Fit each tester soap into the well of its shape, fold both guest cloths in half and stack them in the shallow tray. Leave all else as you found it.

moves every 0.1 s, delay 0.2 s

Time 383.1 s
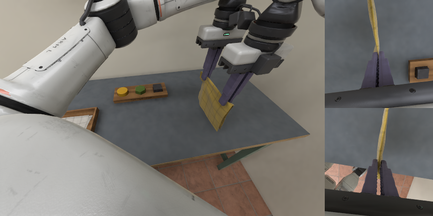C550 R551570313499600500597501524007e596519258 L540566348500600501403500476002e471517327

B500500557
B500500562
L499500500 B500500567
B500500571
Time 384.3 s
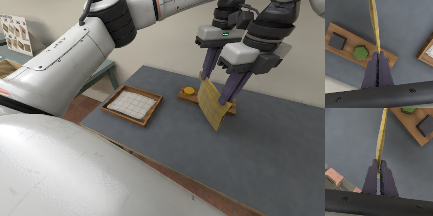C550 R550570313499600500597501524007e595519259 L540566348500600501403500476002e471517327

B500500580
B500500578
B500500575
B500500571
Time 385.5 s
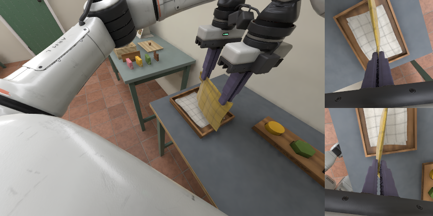C550 R551569313499600500597501524007e595519258 L540566348500600501403500476002e471517327

R501500500 B500500517
R501500499 L501500499 B500500509
hold
hold
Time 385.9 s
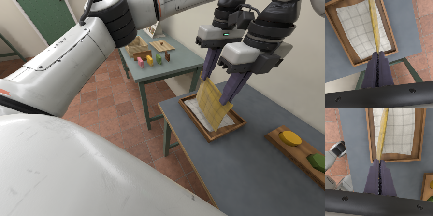C550 R551570313499600500597501524003e595519258 L540566348500600501403500476002e471517327

hold
hold
hold
hold
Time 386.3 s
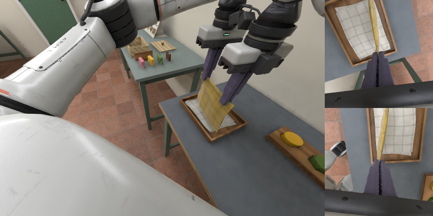C550 R551570313499600500597501524002e596519258 L540566348500600501403500476002e471517327

hold
hold
hold
hold
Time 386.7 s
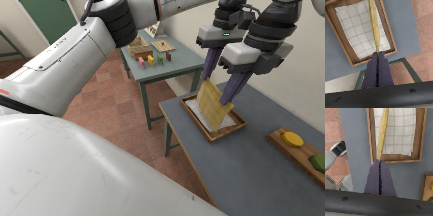C550 R551570313499600500597501524002e596519258 L540566348500600501403500476002e471517327

hold
hold
hold
hold
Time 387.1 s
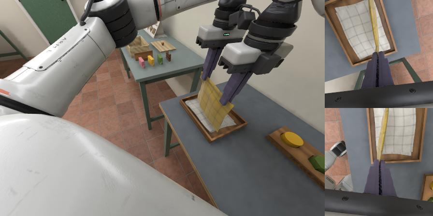C550 R551570313499600500597501524002e596519258 L540566348500600501403500476002e471517327

hold
hold
hold
hold
hold
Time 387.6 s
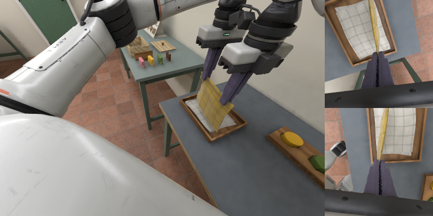C550 R551570313499600500597501524002e596519258 L540566348500600501403500476002e471517327

hold
hold
R503500501501499499500 L502500501500500499500
R506501503501499498500e501494497 L505500503501499497500
R509501505501498497500e500491497 L508501505501498496500
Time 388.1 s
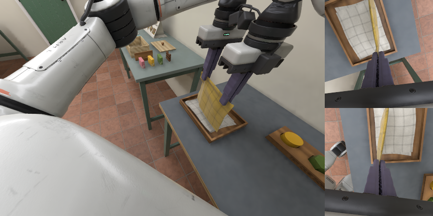C550 R551570313499600501597501524002e596519258 L540566348500600501403500476002e471517327

R512501507501498497500e499491497 L510501506501498496500
R516502508501498495500 L513502507501498495500
R519501509502497494500 L515502508502497494500
R520501510502496494500 L516502509502497494500
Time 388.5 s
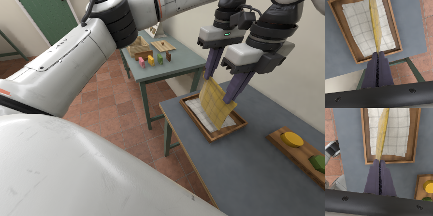C550 R556570316504600502596496526002e596515257 L544566350506600502404506474002e472518327

R520502510502497494500 L516501509502497494500
R520502510502497494500 L516502509502496494500
R520502510502497493500 L516502510502496493500
R520502510502496493500 L516502510502497493500
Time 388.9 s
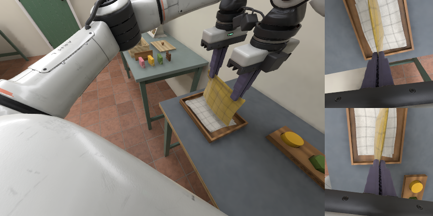C550 R564570320512599505594487531002e595515257 L551567353514599505406515470002e473519326

R519502510502496494500 L516501510502497494500
R520501510502497494500 L516501509503496494500
R520502510502497494500 L516502509503496494500
R519502510503497494500 L516502510502497494500
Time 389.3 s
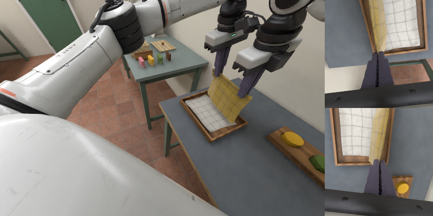C550 R573571325521597509591477535002e596515257 L557568357523597509409525466002e475521326

R519502510503497494500 L516502510502497494500
R517502508502497495500e502497498 L513502508503497495500e501500500
R514501507502498495500 L510501506503498495500
R510500505502498496500 L508500505502498496500
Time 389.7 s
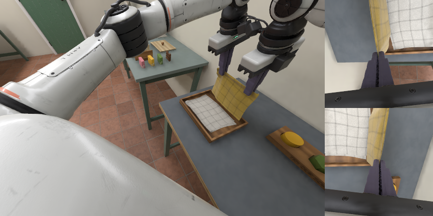C550 R581572329529595513587468538002e596515256 L564569361530594513414533462002e477523325

R507501503 L506501504
R504500502500499499500
R502500500
hold
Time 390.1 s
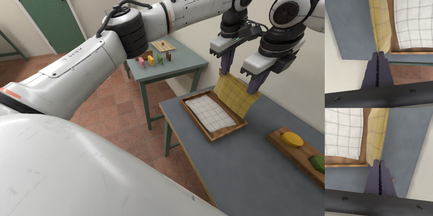C550 R585572331532593516584464540002e597515256 L567570363534593516416538461002e478523325

hold
hold
hold
R499501499 L499502500500499498500
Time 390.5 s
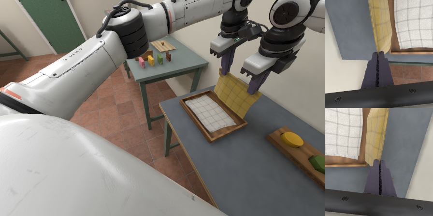C550 R585572331533593516584464540002e597515256 L567570363534593516416538461002e478523325

R498503499500499499500 L499504500501498498500
R497506499501499498500 L498507499501499498500
R496508498501500497500 L497508499501500498500
R495510498501501497500 L496510498501500497500
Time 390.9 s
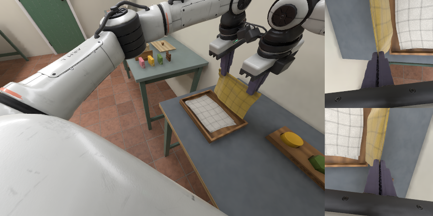C550 R585573331533593517583463541002e597515256 L567571363536592518417540460002e476524326

R493511498501501497500 L494510498501501497500
R493510497501501497500 L493510497501501497500
R492509496501500497500 L493510496501500497500
R491508496501500498500 L492509496501500497500
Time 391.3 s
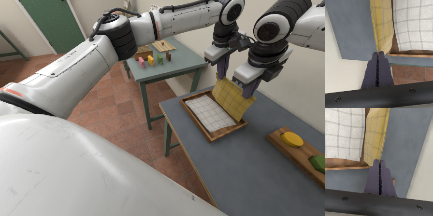C550 R583577330538591518582458539002e597517257 L565575362540590519419544462002e470527329

R490507496501500498500 L490507496501500497500
R489506496501500497500 L489507495501500498500
R489506495501500497500 L489507495501500498500
R489507495501500498500 L490507495501500498500e483501503
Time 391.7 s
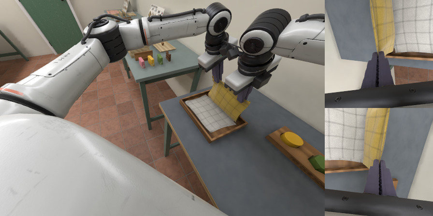C550 R578581329541589520581455538002e596518258 L561579360544588521421548462002e461530332

R490507495501500498500e495499503 L490506496501500498500
R490507495501500498500 L490506496500500498500
R490506496 L490507496500501498500
R490509496500500499500 L490509496
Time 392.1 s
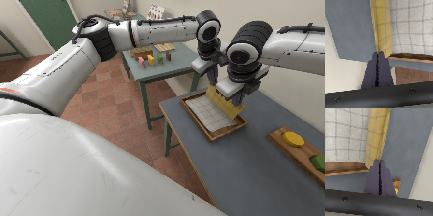C550 R574583326544587521579451537002e594518259 L556581358546586522422551463002e454530334

R491508496500500498500 L491508497501500499500
R492507496501500498500 L492508497
R494506497 L493507497500500499500
R496506498 L496505497500500499500
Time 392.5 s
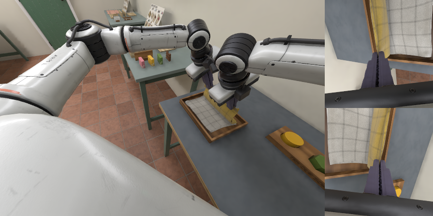C550 R570586325546586522578449537002e592518261 L552585356548585523423553464002e448532335

R497504499 L497503499
R498502499500500499500
L499501500
R500500500
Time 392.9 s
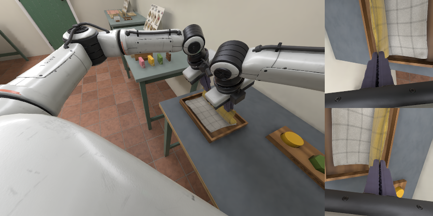C550 R568588324547586522578448536002e591520262 L550587355549584523424554464002e445534335

L500500500
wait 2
R499501500500501500500 L499501499500501500500
R498503499 L497503499
R496505498500501499500 L496505498500501499500
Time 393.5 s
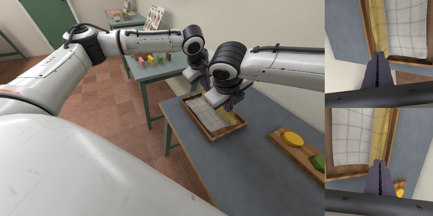C550 R568589324547585522577448536002e590520262 L550587355549584523424554464002e445534335

R495506498 L494506497
R493507497501499499500 L492508497500500499500
R492509496501499499500 L492510497500499499500
R492510496500499499500 L492511496501499499500
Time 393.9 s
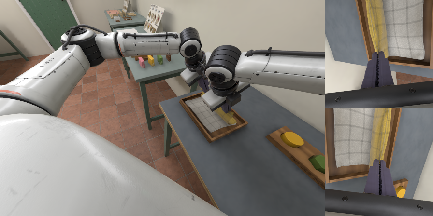C550 R566590323548585521577447535002e589521264 L548589354550584522424554465002e442535335

R492510497500499499500 L491510496501499499500
R492510497 L491510496
R492510497501500499500 L492510496500500499500
R492510497 L493510497
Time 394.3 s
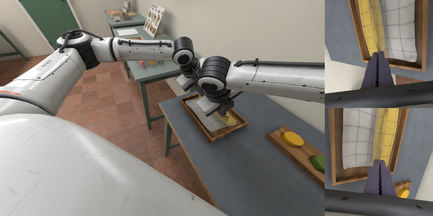C550 R563594322549584523576446536002e587523265 L545594353551583524425556465002e438537335

R492510497500500498500 L492510497500500499500
R492510497 L492510497500500499500
R492510497 L492510497500500499500
R493511496 L493510496
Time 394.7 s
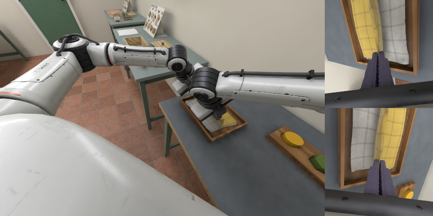C550 R559599320550583524575444536002e584525267 L541598351552582524426557465002e434540334

R493511496 L493510496
R493509497501500500500 L493508497
R494507498 L494506498
R495505498e495499502 L495505498
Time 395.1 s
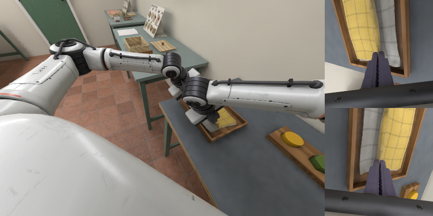C550 R556604319551583523575444536002e582528269 L538602350552582524426557465002e430542334

R497503499 L497504499e496500499
Le498497500
R500501500 L500501500501500499500
hold
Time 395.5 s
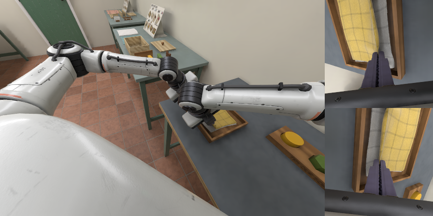C550 R554606318551583524575444535002e580528270 L536605349552582524426557465002e428543333

hold
L500499500
R500500500
R499500500 L499500500
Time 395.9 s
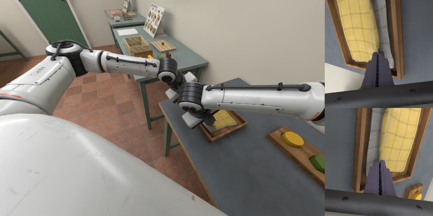C550 R554606318551583524575444535002e580528270 L536605349553581524427558465002e428542333

R497500499500500499500 L497500500500500501500
R497500499500500499515 L497500500500500501514
R499499499500500500510 L499498500500500500510
R500498500500500500516 L500498500500500500516
R500498500 L500497500
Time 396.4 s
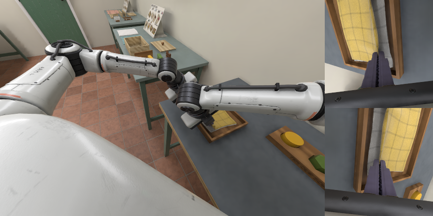C550 R553606318552582524574443535002e579528270 L535605349552582524426558465002e427542333

R500498500
hold
hold
hold
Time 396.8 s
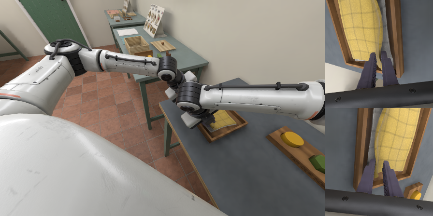C550 R553605318551582524574443535018e579528270 L535604349552582524426558465012e427542333

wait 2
R499498500 L499498499500501499500
R497496499500501500500 L497496498500502499500
R495493498 L494494498
R494490498 L493491497500500500500
